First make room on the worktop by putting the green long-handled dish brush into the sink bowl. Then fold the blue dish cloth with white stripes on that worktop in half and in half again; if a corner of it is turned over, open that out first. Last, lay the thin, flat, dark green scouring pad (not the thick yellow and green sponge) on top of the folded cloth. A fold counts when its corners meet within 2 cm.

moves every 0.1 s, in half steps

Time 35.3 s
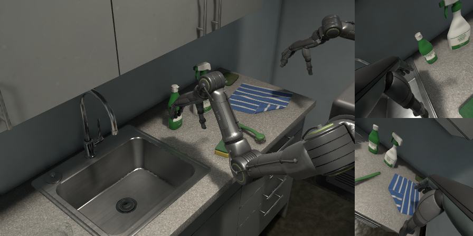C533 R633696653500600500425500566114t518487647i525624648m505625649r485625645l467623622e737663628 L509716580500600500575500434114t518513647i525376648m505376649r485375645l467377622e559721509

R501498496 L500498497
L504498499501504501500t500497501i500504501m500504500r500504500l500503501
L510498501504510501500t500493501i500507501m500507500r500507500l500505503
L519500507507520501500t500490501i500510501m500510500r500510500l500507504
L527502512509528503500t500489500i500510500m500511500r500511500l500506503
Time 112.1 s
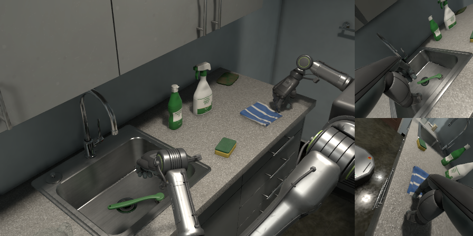C533 R628755658505599513413510452024t518527648i518585649m508552589r488547579l475547571e710714617 L478721498492598515547517413044t518475648i525414649m505414649r485413645l467410630e518711395

hold
hold
R504502496
R508502494
R510502493
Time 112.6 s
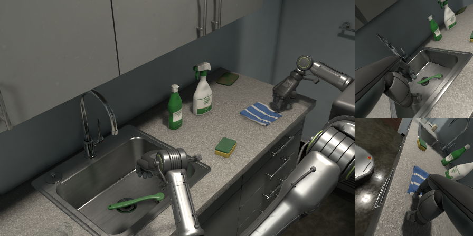C533 R628755657504599513413510452023t518527648i517584649m508552589r488547579l475547571e711714616 L478721498492598515547517413044t518475648i525414649m505414649r485413645l467410630e518711395

R513500493
R513502493i501500501
R513502493
R511502491i501500501
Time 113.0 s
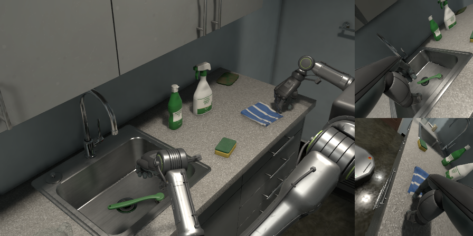C533 R630755656504599513413510452024t518527648i518585649m508552589r488547579l475547571e713714616 L478721498492598515547517413044t518475648i525414649m505414649r485413645l467410630e518711395

R511502491
R510502493
hold
hold
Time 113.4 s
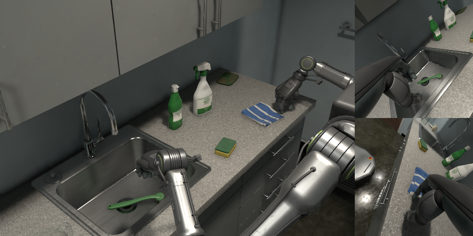C533 R631755656504599513413510452024t518527648i518585650m508552589r488547579l475547571e714714615 L478721498492598515547517413044t518475648i525414649m505414649r485413645l467410630e518711395

hold
R504486499
R503468500
R492454506500506500500i500500499
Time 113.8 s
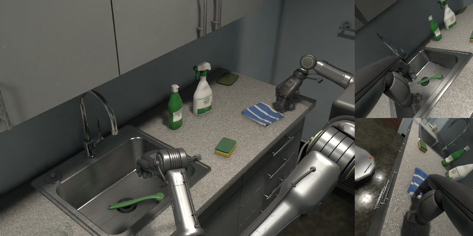C533 R631752656505599513413510453024t518527648i518585650m508552589r488547579l475547571e715712616 L478721498492598515547517413044t518475648i525414649m505414649r485413645l467410630e518711395

R478450512499510501500
R458460521494520503500
R444472529493526504500
R434484534492530506500
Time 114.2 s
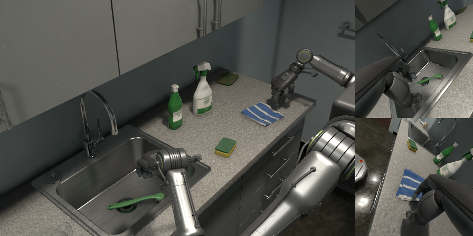C533 R625746659504599510408508461024t518527648i518585649m508552589r488547579l475547571e710710620 L478721498492598515547517413044t518475648i525414649m505414649r485413645l467410630e518711395

R431488537492532506500
R431488534493532507500
R433488535494532506500
R438490532494528506500
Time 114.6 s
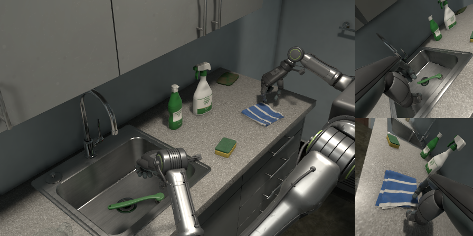C533 R611744666502600503402503482024t518527648i518585649m508552589r488547579l475547571e698712622 L478721498492598515547517413044t518475648i525414649m505414649r485413645l467410630e518711395

R444490529494526506500
R458494521496520504500
R471494513499514504500
hold
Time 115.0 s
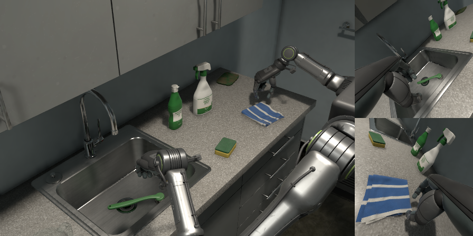C533 R603743670500600500400500493024t518527648i518585649m508552589r488547579l475547571e691712623 L478722498492598515547517413044t518475648i525414649m505414649r485413645l467410630e518711394

R497496503
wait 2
R501498499
R501498499500502500500t500497500i499502500
R504498496500506500500t500494500i499506500
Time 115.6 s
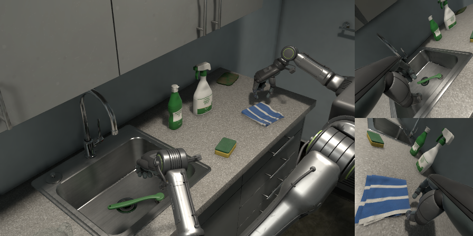C533 R603743670500600500400500494024t518527648i518585649m508552589r488547579l475547571e690712623 L478721498492598515547517413044t518475648i525414649m505414649r485413645l467410630e518711394

R508500494500512500500t500491500i499509500
R515502493500522500500t500489500i500511500
R521502490500530500500t500489500i500511500
R524504487500536500500t500489500i500510500
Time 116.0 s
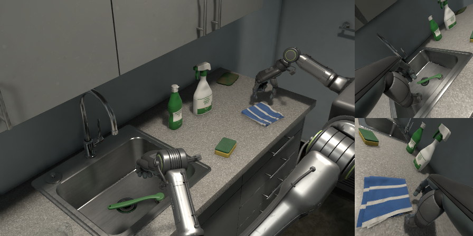C533 R604743669500600500400500503039t517517648i518596649m508552589r488547579l475547571e694713622 L478721498492598515547517413044t518475648i525414649m505414649r485413645l467410630e518711394

R524504487501540501500
R525506485500542500500
R525506485500542500500
R527506487500542500500
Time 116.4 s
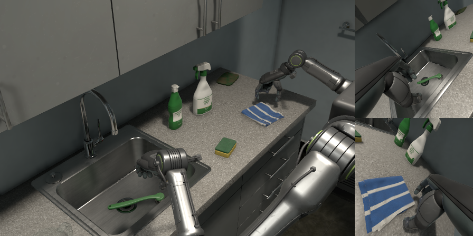C533 R609745667500600500405500530052t518508648i517603649m508552589r488547579l475547571e702716618 L478721498492598515547517413044t518475648i525414649m505414649r485413645l467410630e518711394

R525506488501542501500
R524506487500542500500
R522508485500540500500
R524512484500540500500
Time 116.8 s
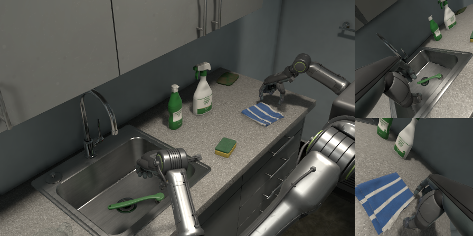C533 R613746665500600500416500554052t518508648i517603649m508552589r488547579l475547571e706719613 L478721498492598515547517413044t518475648i525414649m505414649r485413645l467410630e518711395

R524518484500540500500
R521520484500536500500
R515518487501530499500
R513514490501522499500
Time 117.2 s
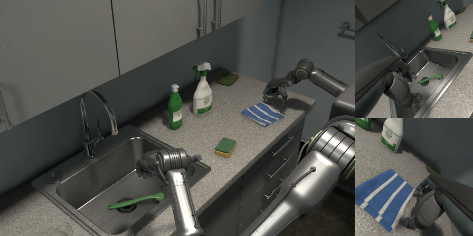C533 R617749662499600500430500572052t518508648i517603649m508552589r488547579l475547571e708724608 L478721498492598515547517413044t518475648i525414649m505414649r485413645l467410630e518711395

R507508493501514499500
hold
hold
R503498500500500500500
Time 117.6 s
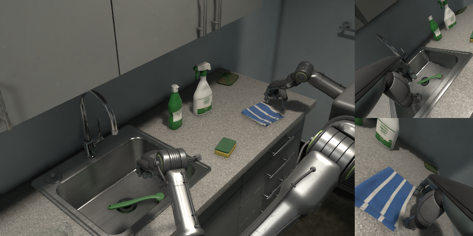C533 R617751662500600501435500576052t518508648i517603649m508552589r488547579l475547571e707726606 L478721498492598515547517413044t518475648i525414649m505414649r485413645l467410630e518711395

hold
hold
R501506499
R501514499
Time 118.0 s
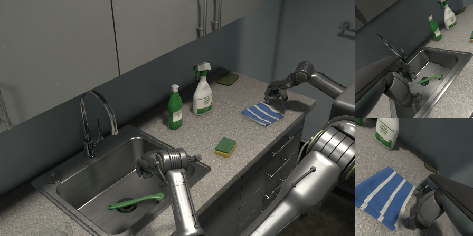C533 R617751662500600501435500576052t518508648i517603649m508552589r488547579l475547571e707726606 L478721498492598515547517413044t518475648i525414649m505414649r485413645l467410630e518711395

R501520499
R501522499
R501520499499500499500
R501516499
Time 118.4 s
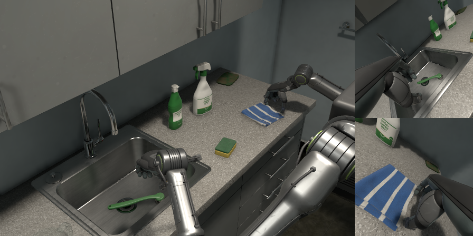C533 R617755662500600500435500576052t518508648i517603649m508552589r488547579l475547571e707728604 L478721498492598515547517413044t518475648i525414649m505414649r485413645l467410630e518711395

R501510499
hold
hold
Ri501501501
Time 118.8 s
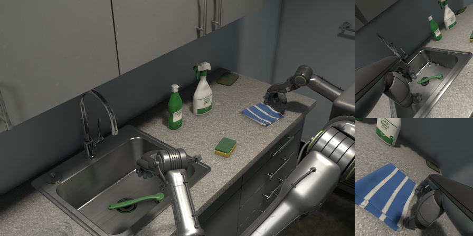C533 R617756662500600500435500576052t517508648i517603649m508552589r488547579l475547571e706728604 L478721498492598515547517413044t518475648i525414649m505414649r485413645l467410630e518711395

hold
Rt500499500i501502501
Rt500496500i501506500
R503504497t500493500i501510500
Ri501511499
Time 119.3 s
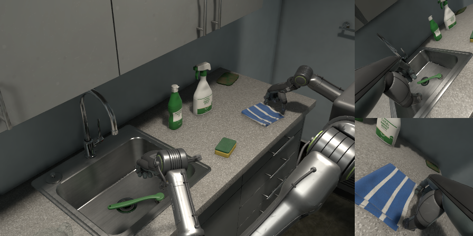C533 R617756662500600501435499576055t517505648i518605650m508552589r488547579l475547571e707728604 L478721498492598515547517413044t518475648i525414649m505414649r485413645l467410630e518711395

R503504497i501509499
Ri501505499
R506502497t501502500i500498500m500500499
Rt501507500i500491501m500500497r500501497l500500498
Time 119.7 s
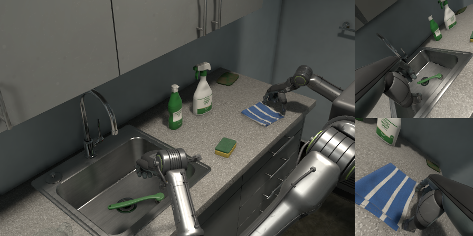C533 R617756662501600500435500576064t517502648i519615649m508552589r488547579l475547571e707728604 L478722498492598515547517413044t518475648i525414649m505414649r485413645l467410630e518711395

Rt501510501i500487502m500500496r500500496l501500497
Ri500489501m500500496
Rt500505500i500493500m500500496r500500496l501501497
Rt500501500i500498500m500500496l500500497
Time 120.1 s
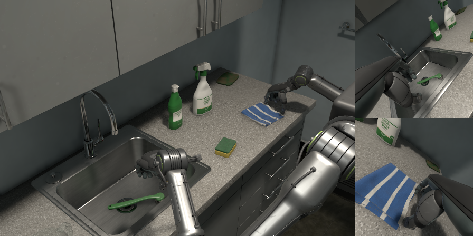C533 R618756661500600500435500576053t518508649i518606650m508552584r489547575l475547567e707728604 L478721498492598515547517413044t518475648i525414649m505414649r485413645l467410630e518711395

Rt500500499m500500496r500501497l500500497
Ri500499500m500500499r499501499l500500499
Rm500500501r499501501l500500501
R501502499m500500503r500500502l500500502
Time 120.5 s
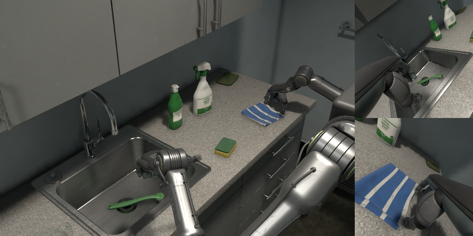C533 R618756661500600500435500576053t518508648i518606649m508552581r488548572l475547565e707728604 L478721498492598515547517413044t518475648i525414649m505414649r485413645l467410630e518711395

Rt500501500m500500503r500500503l500500503
Rm500500503
Rr500500502
Rm500500502l501500501
Rr500500501
Rr500500501
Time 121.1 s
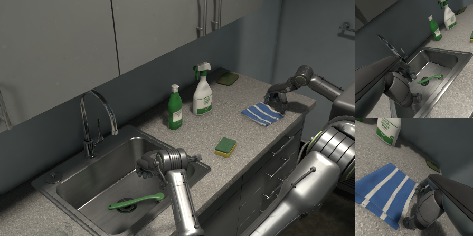C533 R618756661500600500435500576053t518508648i518606649m508552586r488548576l475547569e707728604 L478721498492598515547517413044t518475648i525414649m505414649r485413645l467410630e518711395

R504500499i500499500m500500501l500500501
Rt500497500i500502500r500500501
R506500497t500492500i500506500m500500502r500500502l500499502
R506500494t500488500i500509500
R507502493t500490500i500509500
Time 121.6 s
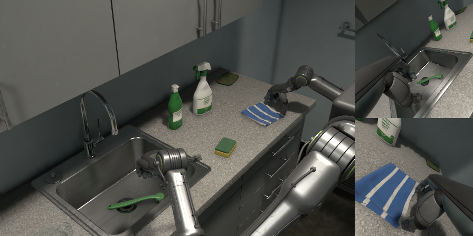C533 R618756661500600500435500576065t518499648i518613649m508552588r488548578l475546571e708728603 L478721498492598515547517413044t518475648i525414649m505414649r485413645l467410630e518711395

R506500494i500507499
R506500494
R506500494
R506498494i500499500
